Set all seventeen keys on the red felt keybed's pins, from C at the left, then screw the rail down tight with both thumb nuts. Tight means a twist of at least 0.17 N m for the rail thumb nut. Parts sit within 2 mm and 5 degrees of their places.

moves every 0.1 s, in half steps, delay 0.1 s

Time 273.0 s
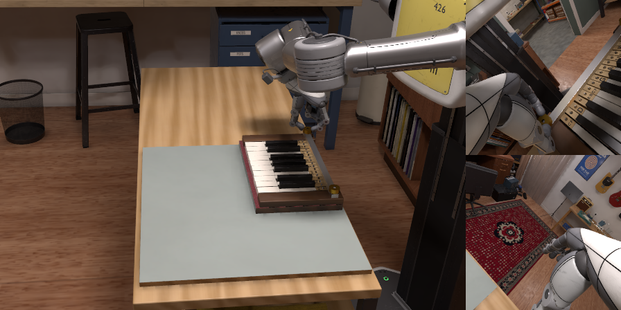C530 R477553614501600498408500460104t509490633i525612635m507613635r489613631e518563681 L553686605501600500403501523007t517466622i518432623m507451568r489453560e550611535

L501498497501444502500
L501500497501406502500t500501500i500499500e507508415
L503500496503390501500t500501500i500499500
L502498499503386501500t499504500i499496500e518500392
L501498502503386501500t499507500i499493500m500501505r500502504
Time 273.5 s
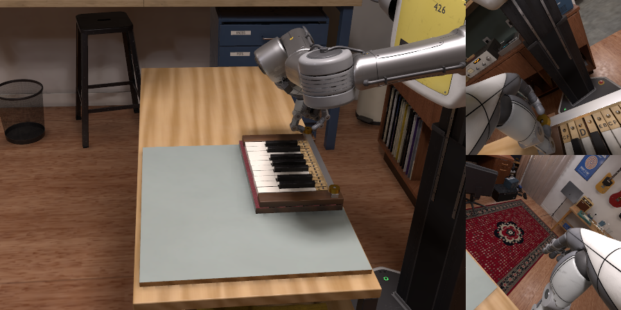C530 R477553613501600498408500460104t509490633i525612635m507613635r489613631e518563681 L554686603499600500410499457010t517467622i518430623m507451568r489453560e551612519

L501498502504390500500i498492500m500501506r500501505
L503498501504396500500m500500506r500501506e528504418
L507496501504400500500i500499500m499500506r500501506e548578423
L510496502506398499500t500501500i500502500m499500506r500501505e569642435
L507496501505390502500t500498500i500501500m500501505r500502504e578662464
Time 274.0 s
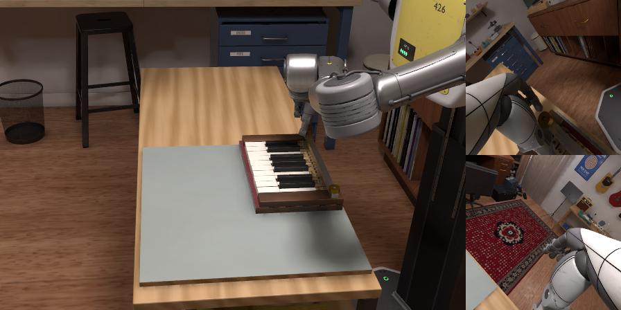C530 R477553614501600498408500460104t509490633i525612635m507613635r489613631e518563681 L555687602500600498485498401020t516474622i517422623m507452576r489455568e558616497

L505496502504388503500i500503500
L504496505504388503500i500501500
L504496505502388504500t500495499i501506499m500500499r500500499
L504496503502392504500t500498500i500502500m500500501r500500501
L504498503502430504500t501495500i501504500r500500501
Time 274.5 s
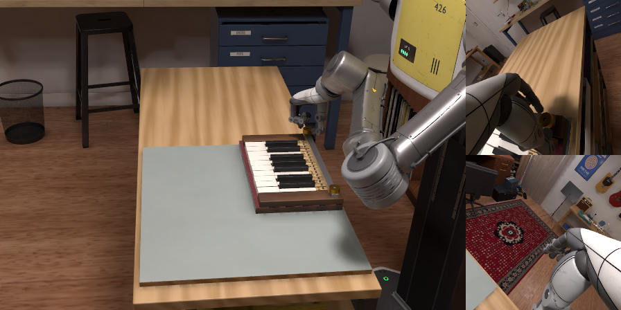C530 R477553614501600498408500460104t509490633i525612635m507613635r489613631e518563681 L557686603500600499577499437014t516470622i518427623m507453579r489457571e576654500

L504502500501472502500i500504501m500500501r500500501
Lt501496500
L504498498499504503500t500501500i500504500
L503498501499542503500t500498500i500502499
L503500501500586500500t500493498i501507497m500500498r500499498
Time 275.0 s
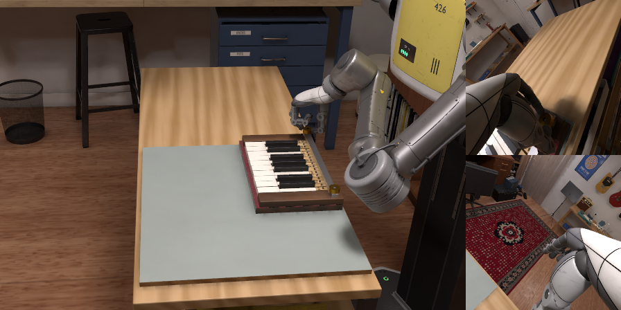C530 R477553613501600498408500460104t509490633i525612635m507613635r489613631e518563681 L557687604499600499587501450009t517467622i518430624m507453580r489457572e580662508

L502498499502606499500t501488496i502512495m500500496r500500497e453392418
L501496497504610498500t501486496i502513495r500500497
L504498498503612496500t501487496i502513495m500500496r500500497
L504496498503610496500t501488496m500500497r500500497e426336506
L501496497503604496500t501488496m500500497r500500497e433350536
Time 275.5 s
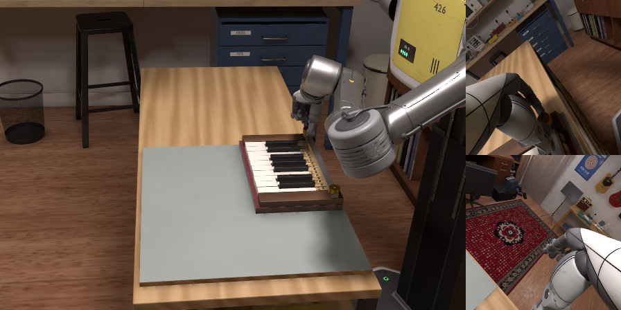C530 R477553613501600498408500460104t509490633i525612635m507613635r489613631e518563681 L556687603498600499505499400007t517465622i518431623m507453575r489456568e566632493

L501496497503596496500t501488496m500500497r500500497
L501496497502598499500t501488496m500500497r500499497
L504496498501604497500t500489496m500500497r500499497
L504496498501608497500t501489497i503514494m500500497r500499497
L504496498499610498500t501489497m500499497
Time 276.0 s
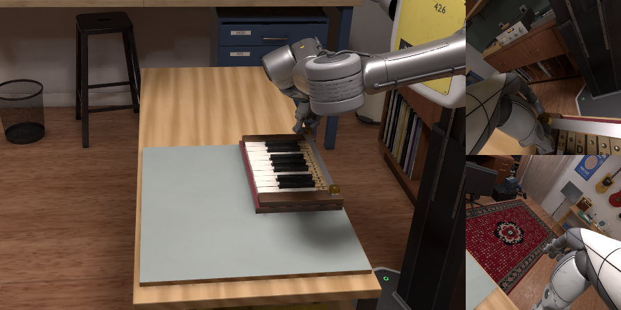C530 R477553614501600498408500460104t509490633i525612635m507613635r489613631e518563681 L554687603499600501421500439007t517465622i518430624m507453571r489455563e553610509

L505496497497610499500t501489496r500499498e484500609
L505498496497610499500t500489496
L505498496497582499500t501488496m500499499r500498499
L502498495498536501500t501488496
Lt501487495
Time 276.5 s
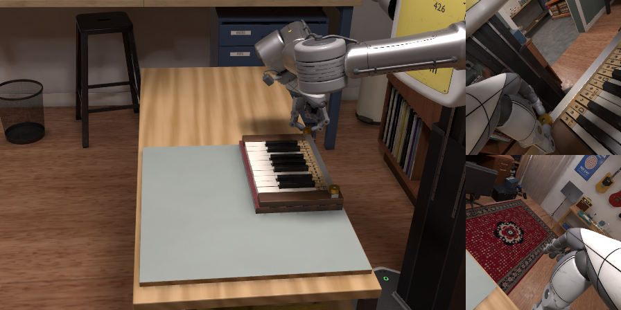C530 R477553614501600498408500460104t509490633i525612635m507613635r489613631e518562681 L554687605501600501402501522008t517466622i519432624m507452568r489454560e550611533

Lt501487495
Lt501487496i501512495
L502498495t500494498i500506498
L502496495t500501500i501500500
L502496495500470500500i501500500e500498476
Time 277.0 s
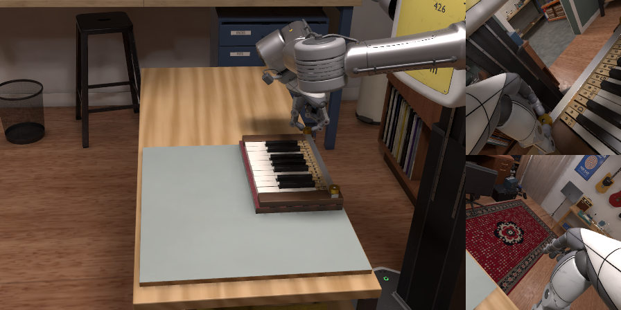C530 R477553614501600498408500460104t509490633i525612635m507613635r489613631e518562681 L553687605501600500403501523008t517466622i518431624m507451568r489453560e550611534

L503496496500426500500t500501500i501499500
L501498497501398502500t500501500e508506408
L502500499501388502500t500502500i500498500
L502498499503386501500t499506500i499494500m500500501r500501501e518494397
L502498499503386501500t499507500i498492499m500501506r500502505
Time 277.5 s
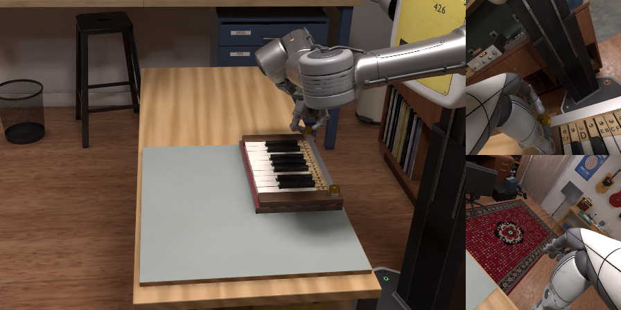C530 R477553613501600498408500460104t509490633i525612635m507613635r489613631e518563681 L554686603500600499414499450012t517468622i519429624m507451568r489453560e551611518

L502498499504392500500i497493499r500503507
L504498500504400500500i499498500m500500506r500503507e532524421
L507496501504404500500i500502500m500500506r500501506e553604425
L510496502505398502500m500501506e573656439
L507496501505392502500t500497500m500501505r500500503e579662470
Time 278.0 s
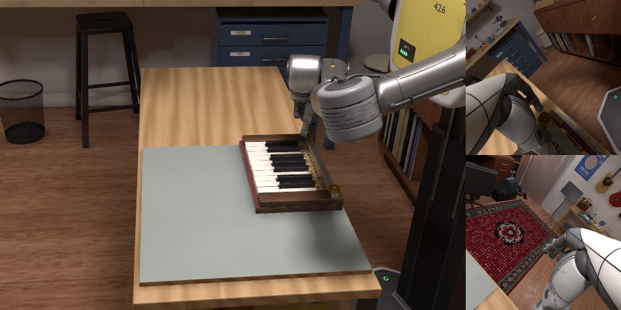C530 R477553614501600498408500460104t509490633i525612635m507613635r489613631e518563681 L555687602500600498491498400021t516475622i517423623m507452577r489457569e559617496

L505496502504388503500i500504500
L504496505504388503500t500496499i500503499m499500500r500500501
L504496505502388504500t500499499i500500501m499500500
L504496503502402504500t500497500i500502501
L504498500502442504500t501496500i501504500
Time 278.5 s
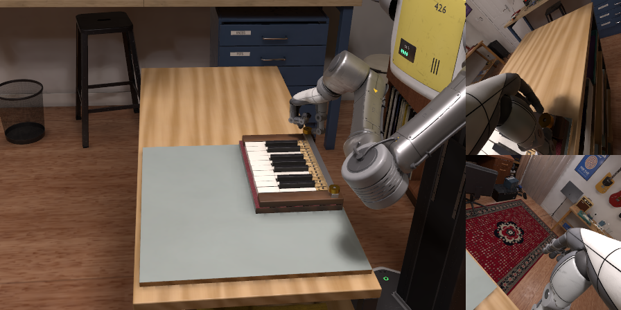C530 R477553614501600498408500460104t509490633i525612635m507613635r489613631e518563681 L557686604501600500581499441016t516471622i517426624m506453580r489457572e577655501

L504502500i501506500
L504502498499496503500t501495500i501506499
L502498499499514503500t500501500i500505500
L503498501500556500500t500496499i500504498m501500500r500500499
L502500499500592500500t500491498i501509496m501500497r500500497e462412418
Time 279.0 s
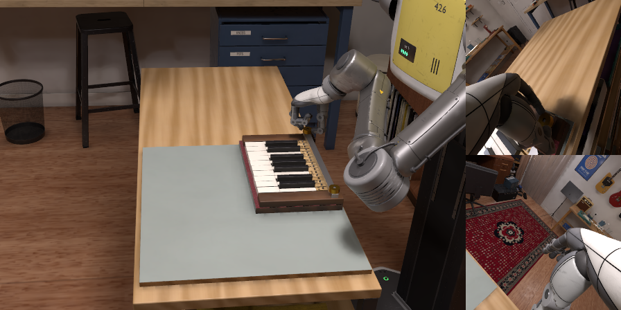C530 R477553613501600498408500460104t509490633i525612635m507613635r489613631e518563681 L557687604499600499584500446010t517468622i518431624m506453580r489457572e579660507

L503498496502608499500t501486496i502513494m500500496
L503496496504610498500t501488496r500500497
L504496498503610496500t501488496i503514494m500500497r500500497
L504496498503608496500t500488496m500500497r500500497e424330518
L501496497503600496500t500489497m500500497r500500497e437356545
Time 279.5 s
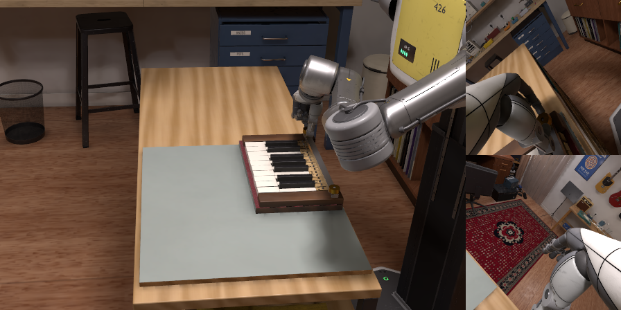C530 R477553613501600498408500460104t509490633i525612635m507613635r489613631e518563681 L556687603498600499499499400006t517465621i518431623m507453575r489456567e564629493

L501496497501592497500t501489497m500500497r500499497
L503496496501596497500t500489497m500500497r500499497
L503496496501606497500t500489497m500500497r500499497
L503496496501610497500t500489497m500500497r500499497
L504496498499610498500t500489497m500499498
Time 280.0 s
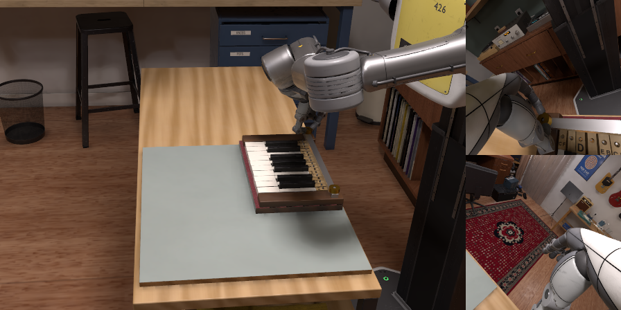C530 R477553614501600498408500460104t509490633i525612635m507613635r489613631e518563681 L554687603499600501418500442006t517464622i519431624m507453570r489455562e553609510

L505496497497610499500t500489497m500499498r500499499e485500611
L505498496497608499500t501489496m500498499r500499499
L503498496497572499500t501489496
L503498496498528501500t501488496
Lt501488496
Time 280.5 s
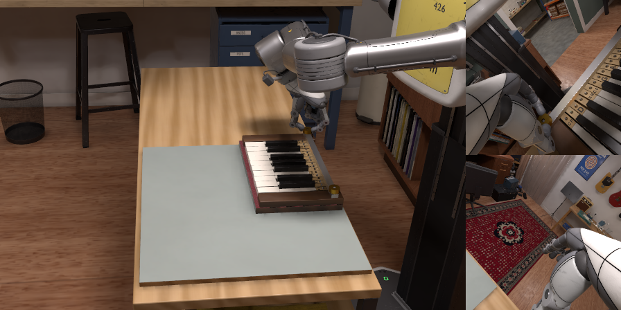C530 R477553614501600498408500460104t509490633i525612635m507613635r489613631e518562681 L554687605501600501403501522008t517465622i519432624m507451568r489454560e550611534

Lt501488496
Lt500489496i501511495
L503496496t500496499i500505498
L503494496500496500500t500501500i501500500
L501494497500462500500i501499500e500498471
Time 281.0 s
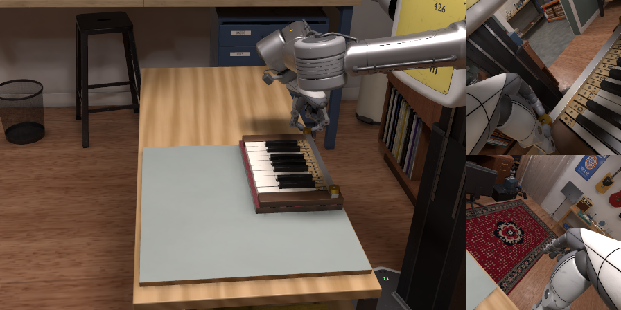C530 R477553614501600498408500460104t509490633i525612635m507613635r489613631e518562681 L554687605501600500403501523008t517466622i518432624m507451568r489454560e550610535

L501498497500418500500t500501500
L501500497501394502500t500501500i500499500e509508405
L503498496503388501500t500502500i500498500e514498397
L502498499503388501500t499506500i499494500m500501502r500501502
L501498502503388501500t499506500i498492500m500501506r500501506
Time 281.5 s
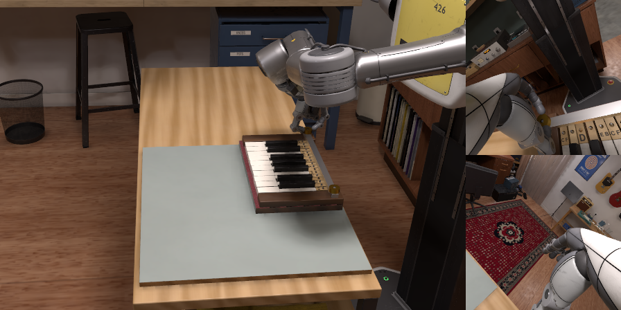C530 R477553613501600498408500460104t509490633i525612635m507613635r489613631e518563681 L554686603499600499416499446012t517468622i519429624m507451568r489454560e551610517

L501498502504394500500t499505500i497493500m500500506r500503507
L504496500504404500500i498498500m500500507r500502507e530524427
L509496500504410500500i500501500m500500506r500501505e551604425
L509498500505402502500i500502500m500501505r500500504e569654439
L506498499505394502500t500497500i500502500m500501503e576662469
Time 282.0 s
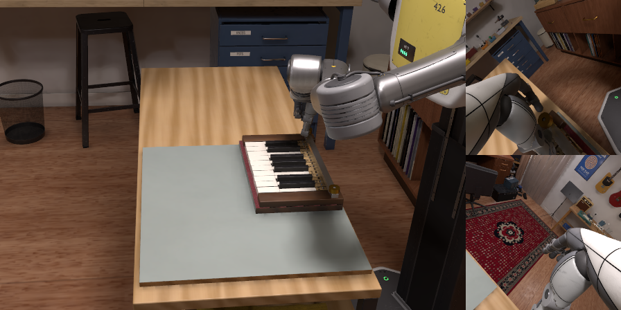C530 R477553614501600498408500460104t509490633i525612635m507613635r489613631e518563681 L555687603500600498493498400020t516474622i517423624m507452578r489457570e559616496

L505496502504390503500t500499500i500501500
L504496505502388504500t500496499i500504499r500500499
L502496504502388504500t500498500i500502500r500500501
L504496503502402504500t501495500i501505500
L503500501500444504500i501504500r500500501
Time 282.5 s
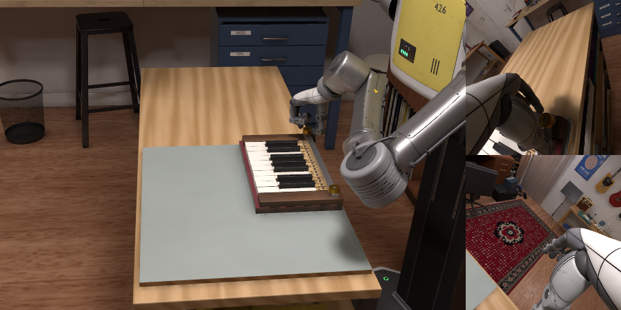C530 R477553614501600498408500460104t509490633i525612635m507613635r489613631e518563681 L557686604500600500581500441015t516471622i517426623m507453580r489457571e576654501

L502502499499482503500t501496500i501505500
Lt501495500i500505500
L504498498500514500500t500501500i500505500
L503498501500554500500t500497499i500503498r500500499
L503500501500592500500t501492497i502508496m500500497r500500497e464412422
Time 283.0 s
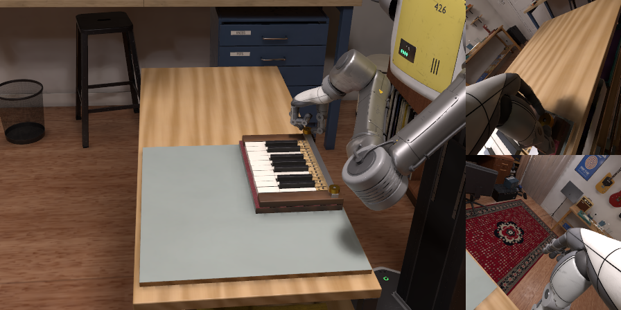C530 R477553613501600498408500460104t509490633i525612635m507613635r489613631e518563681 L557687604499600499584500446009t517468622i518431624m507453580r489457572e578659506

L504498498502608499500t501486496i502512494
L503498496504612498500t501487496m500500496r500500497
L504498498504612498500t501488497i502513495m500500497r500500497
L504496498503608496500t500488497m500500497r500500497
L503496496503598496500t500489497m500500497r500500497e437348549
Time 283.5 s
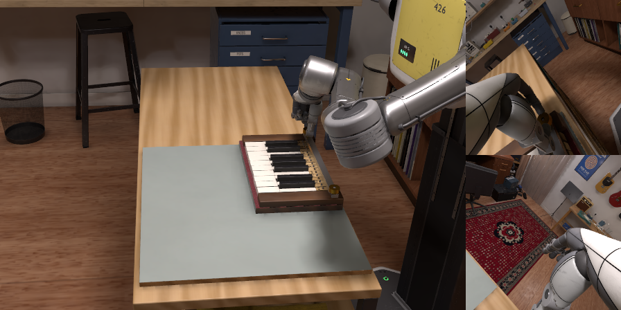C530 R477553613501600498408500460104t509490633i525612635m507613635r489613631e518563681 L556687603498600499499499400007t517465621i518431623m507453575r489457567e564627493

L501496497502592499500t500489497m500500497r500500497
L503498496502598499500t500489496m500500497r500499497
L503498496501606497500t500489496m500500497r500499497
L504498498500610496500t500490496m500500497
L505498497498612496500t500490497m500499498r500499498
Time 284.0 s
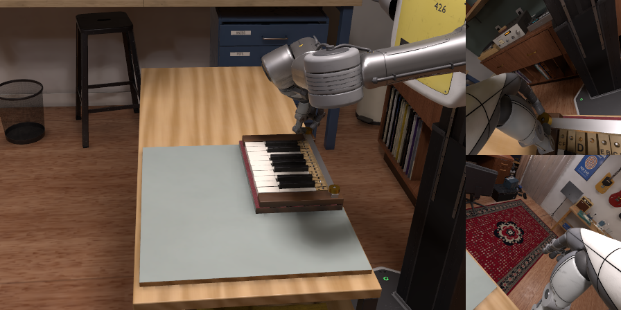C530 R477553614501600498408500460104t509490633i525612635m507613635r489613631e518563681 L554687603499600501419500442006t517464622i518431624m507453570r489456563e553608510

L505498497497612499500t500489497i503515494m500499498e487504605
L503498496498606501500t500489497m500499499r500499499
L503498496498572501500t500489496m500499499r500498499
L503498496497528499500t500488496i502513494
Lt500488495
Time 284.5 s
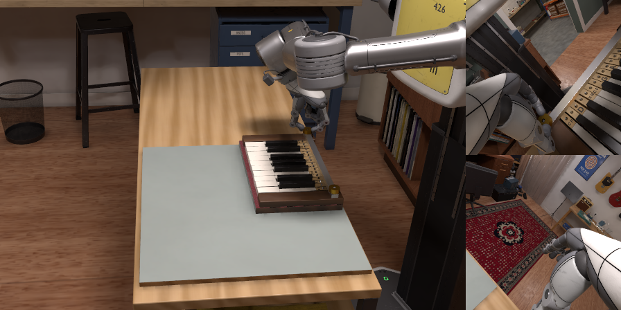C530 R477553614501600498408500460104t509490633i525612635m507613635r489613631e518563681 L554687605501600501403501523008t517466622i519432623m507452568r489454560e550610534

Lt500487495
Lt500489496i502510495
L502498495t500495499i501505498
L502496495501496502500t500501500i501500500e498492496
L502496495501462502500i500499500e500496467
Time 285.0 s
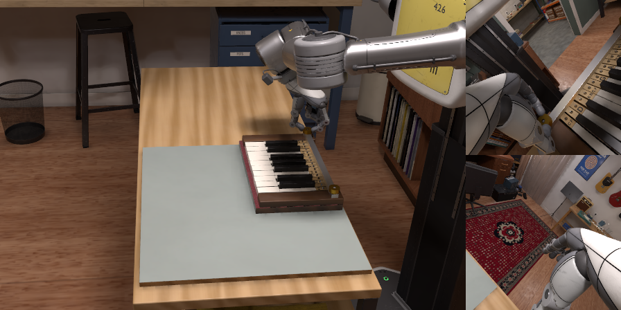C530 R477553614501600498408500460104t509490633i525612635m507613635r489613631e518563681 L554687605501600500403501523008t517466622i518432623m507451568r489453560e550610535

L503498496501418502500t500501500
L502498499502394499500t500501500i500499500e509506405
L502498499502386499500t500502500i500498500
L503498501503386501500t499506500i499494500m500501502r500501502
L501498502503388501500t499506500i498493500m500501506r500503506e520478409
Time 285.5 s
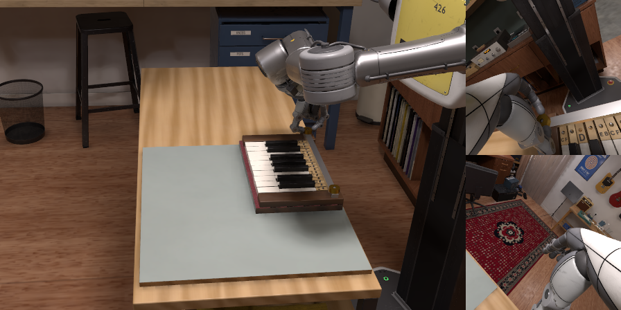C530 R477553613501600498408500460104t509490633i525612635m507613635r489613631e518563681 L554687603500600499416499446012t517468622i519429624m507451568r489453560e551609517

L501498502504394500500t499505500i498493500r500503507
L505496502504404500500i499498500m500500507r500502507e528522427
L509496500504408500500i500501500m500500506r500501505e550606422
L509496500505402502500m500501506e568656433
L507496501505396502500t500497500i500502500r500500502e575666467
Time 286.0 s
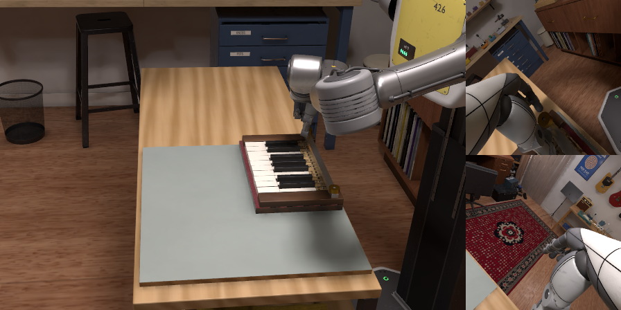C530 R477553614501600498408500460104t509490633i525612635m507613635r489613631e518563681 L555687602500600498493498400020t516474622i517423624m507453577r489457570e558614497

L506496504505390502500t500499500m500500502
L504496505504388503500t500496499i500504499m500500499
L504496503502388504500t500498500i500502500m500499500
L504496503502400504500t501495500i501505500
L504500503502442504500i501504500m500500501e516546550
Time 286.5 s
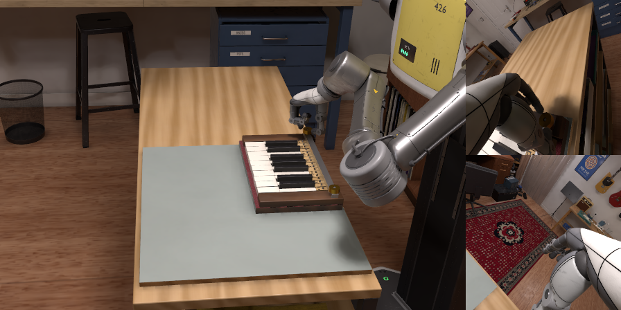C530 R477553614501600498408500460104t509490633i525612635m507613635r489613631e518563681 L557687603500600500581500441015t516471622i517426623m507453579r489457571e575653500

Lt501495500i501505500
Lt500498500i500505500
L504500498500514500500t500501500i500505500
L503500501500554500500t500495499i500504498m500500499
L503500501500592500500t501490497i502509496m500500497r500500497
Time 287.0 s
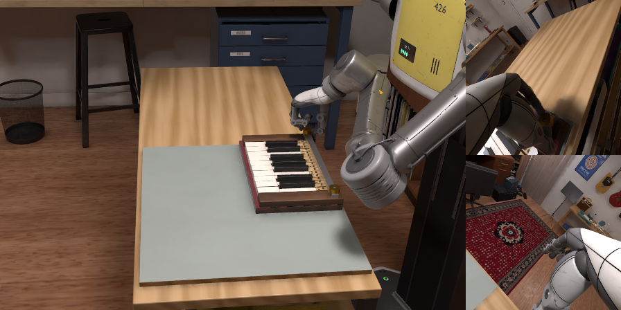C530 R477553613501600498408500460104t509490633i525612635m507613635r489613631e518563681 L557687604499600500584500446010t517468622i518431624m507453580r489457571e577658506

L504498498502608499500t501485496i502512494m500500496
L504496498502612499500t501487496r500500497
L504496498503610496500t501487496i502513494m500500497r500500497
L504496498503604496500t501488496m500500497r500500497
L501496497503594496500t501488496m500500497r500500497e438344551
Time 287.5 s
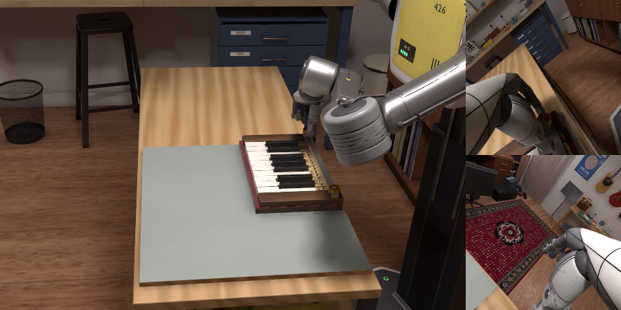C530 R477553613501600498408500460104t509490633i525612635m507613635r489613631e518563681 L556688603499600499500499400007t517465622i518431623m507453575r489456567e563626494

L501496497501588497500t500488496m500500497r500499497e458408561
L501496497502592499500t500488496m500500497r500499497e479496558
L504496498501604497500t500489497m500500497r500499497
L505496497500610496500t500489497m500500497
L505496497498610496500t500489496m500499497r500499498
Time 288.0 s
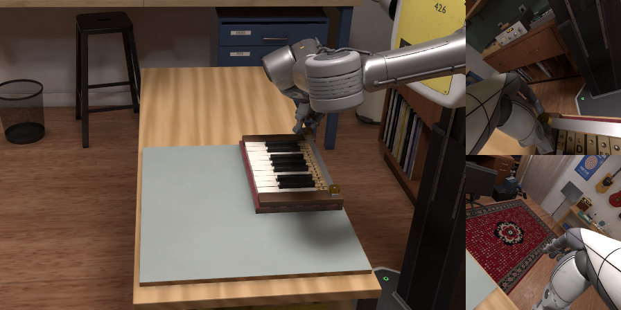C530 R477553613501600498408500460104t509490633i525612635m507613635r489613631e518563681 L554687603499600501421500439006t517464622i518431623m507453570r489455562e553609509

L505498497499610498500t500489496i503515494
L505498497500608500500t500489496m500499499r500498499e489494609
L505496497498580501500t500488496
L503496496498536501500t500487496
L502498495498508501500t500487496i502513494
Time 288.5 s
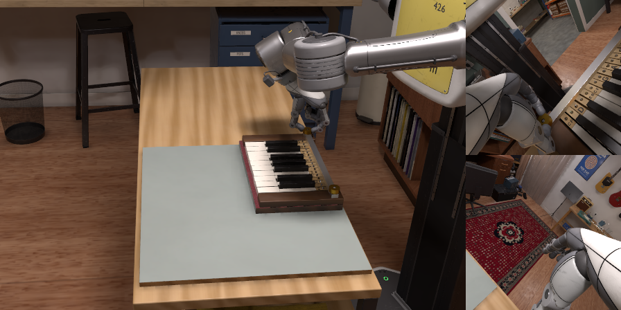C530 R477553614501600498408500460104t509490633i525612635m507613635r489613631e518562681 L554687605501600501403501522008t517466622i519433623m507452568r489453560e550610533

L502498495t501487496
Lt501487496
L501496497t500494498i501506497
L503494496t500501500i501500500
L502494495500470500500i500499500
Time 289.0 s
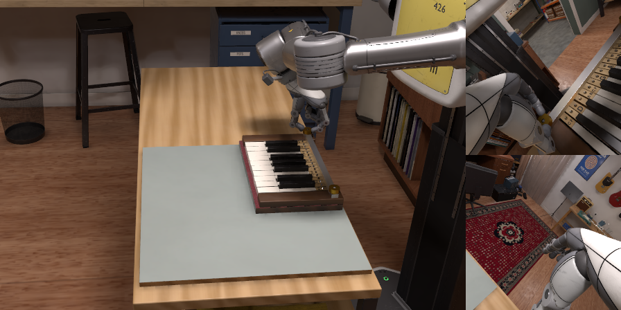C530 R477553614501600498408500460104t509490633i525612635m507613635r489613631e518562681 L554687605501600500403501524008t517466622i518432624m507452568r489453560e550610535

L501496497500426500500t500501500
L501498497501396502500i500499500e508508408
L501498497501388502500t500502500i500498500
L502498499503386501500t499505500i499495500m500500501r500501501e518494397
L501500502503388501500t499506500i498493500m500501506r500502505
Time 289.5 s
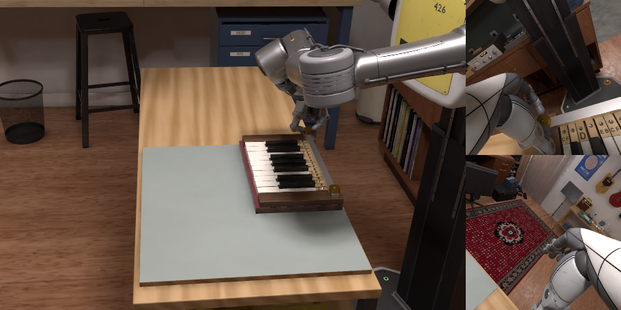C530 R477553613501600498408500460104t509490633i525612635m507613635r489613631e518563681 L554687603500600499414499449012t517469622i519429624m507452568r489453560e551611518

L500498500503392501500i498494499m500502508r500503507
L504496500504400500500i499497500m500501508r500503507e529514420
L509496500507406501500i500501500m500500506r500501506e551598421
L509496500507402501500m500499504e570652437
L506496499505394502500t500498500m500500503r500500503e577662466
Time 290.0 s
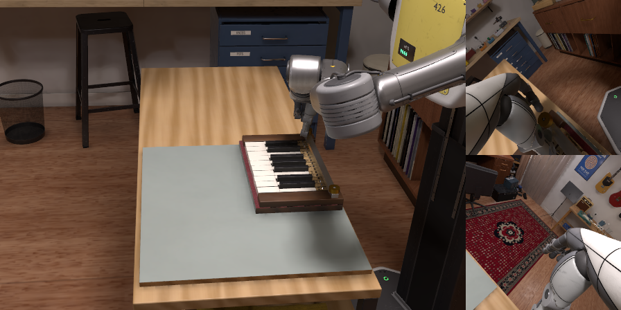C530 R477553614501600498408500460104t509490633i525612635m507613635r489613631e518563681 L555687602500600498491498400019t516474622i517423624m507453578r489457569e559615497

L505496502504390503500t500499500
L504496505504390503500t500496499i500503499m499500500r499500500
L504496505502388504500t500498500i500502500m500499500r500499500
L504496503502398504500t501495500i501505500
L505498502502438504500m500500501
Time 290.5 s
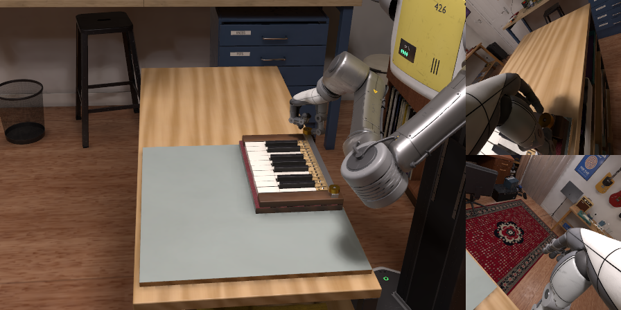C530 R477553614501600498408500460104t509490633i525612635m507613635r489613631e518563681 L557687604500600500580500440015t516471622i517426623m507453580r489456571e576654500

L504502500499478503500t501495500i501505500
Lt501495500i500505500r500501500
L502500499500510500500t500499500i500501500
L503500501500552500500t500494498i500506497m500500498r500500498e478452448
L502500499500590500500t501489496i502511495m500500496r500500497
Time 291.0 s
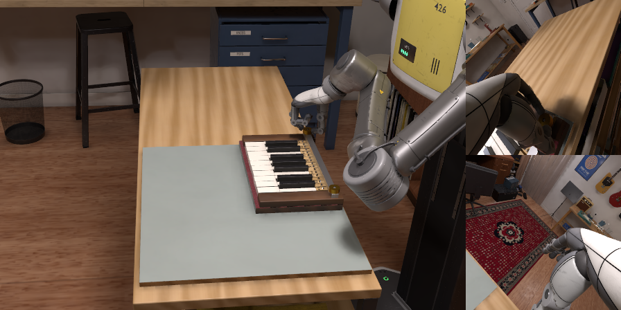C530 R477553613501600498408500460104t509490633i525612635m507613635r489613631e518563681 L557687604499600499585500448010t517467622i518430624m507453581r489457571e579660507

L501498497502608499500t501487496i502513495r500500497
L501496497504612498500t501488496i502511495m500500497r500500497
L504496498503612496500t501488497i502512495m500500497r500500497
L502496499503608496500t500488497m500500497r500500497
L501496497503600496500t500489497m500500497r500500497e434346548
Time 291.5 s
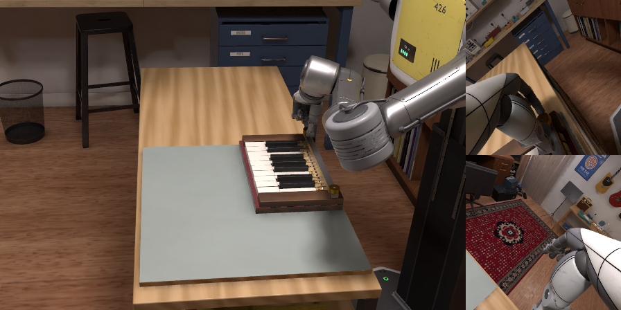C530 R477553613501600498408500460104t509490633i525612635m507613635r489613631e518563681 L556688603499600499501499400007t517465621i518431623m507453575r489457566e564629494

L499496498504592498500t500489497m500500497r500499497
L501496497502594499500t500489497m500500497r500499497
L504496498501604497500t500489497i502513495m500500497r500499497
L504496498500610496500t500490497m500500497r500499498
L504498500498610496500t500490496m500499498
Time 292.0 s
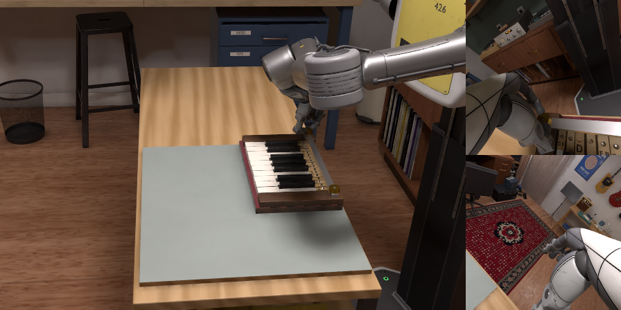C530 R477553613501600498408500460104t509490633i525612635m507613635r489613631e518563681 L554687603499600501420500441006t517464622i518431623m507453570r489455562e553608510

L504498500499610498500t500490496m500499498r500498499e486504608
L504498498500608500500t500490496m500499499
L504498498498576501500t500489496
L503498496496532502500t500489496
L503498496t500489497
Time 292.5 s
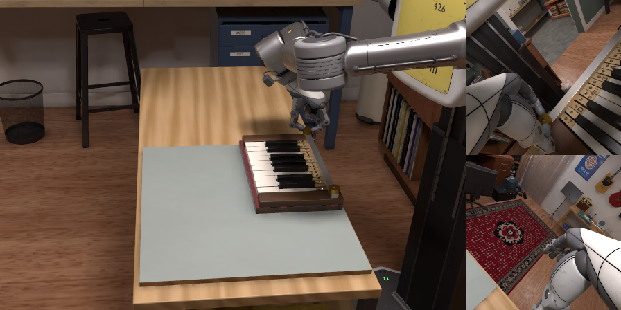C530 R477553614501600498408500460104t509490633i525612635m507613635r489613631e518562681 L553687605501600501403501522007t517465622i518432623m507452568r489453560e550610533

L503498496500500500500t500492498i502508497
Lt500490497i502510496
Lt500490497
L503498496t500496499i500504498
L503496496t500501500i499500500
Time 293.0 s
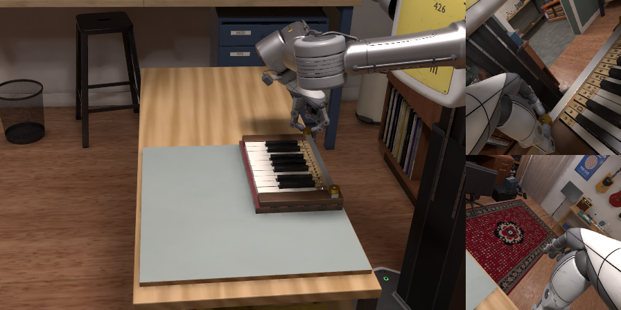C530 R477553613501600498408500460104t509490633i525612635m507613635r489613631e518562681 L554687605501600501403501523007t517466622i518432623m507452568r489453560e550610535

L501496497500466500500i500499500e500496471
L501496497501422502500t500501500i500499500
L503498496501396502500i500499500
L504498498502388499500t500502500i500498500e514498397
L502498499502388499500t499506500i499494500m500500502r500501502
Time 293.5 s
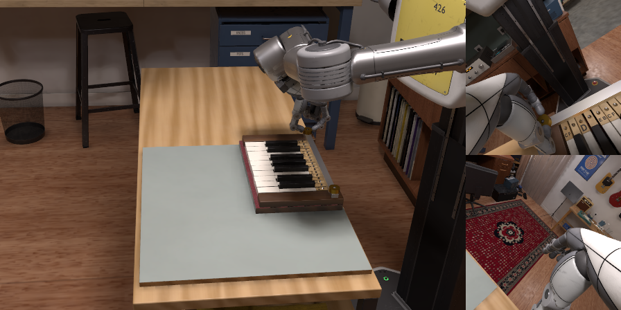C530 R477553613501600498408500460104t509490633i525612635m507613635r489613631e518563681 L554687603500600500406500466010t517467622i518430623m507452568r489453560e551610522

L500498500503388501500t500501500i500498500m500501506r500502505
L503498501503394501500t500502500i499498500
L506496499504404500500i500501500e526512428
L509498500504410500500t500498500i499499500m500500507r500501507e548598423
L509498500505404502500t501495500i500499500e568658433
